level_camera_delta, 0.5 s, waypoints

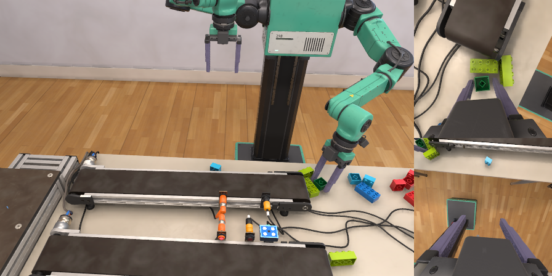R 48 479 943, 0 100 0, -100 0 7, 80. L 352 732 676, -23 97 -11, -44 0 90, 44. Camera 752, 0 63 77, 100 0 0

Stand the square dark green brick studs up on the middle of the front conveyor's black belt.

R500500500500500500500 L500500500500500500476
